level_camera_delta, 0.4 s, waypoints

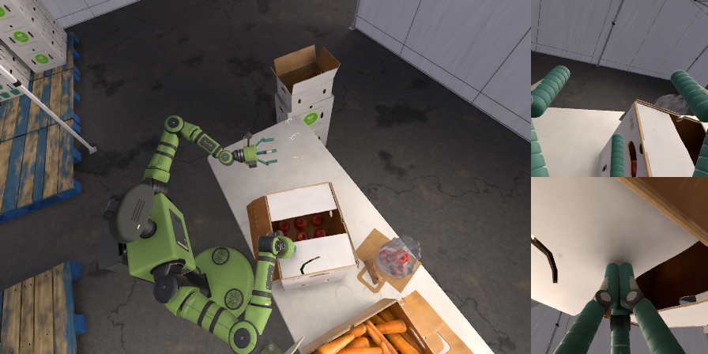R 11 1094 287, 37 91 18, -91 32 28, 2. L -44 950 699, 99 0 13, 8 -79 -61, 102. Camera 1455, -8 86 51, 100 10 0

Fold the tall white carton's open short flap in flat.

R500502500500500500499 L500500500
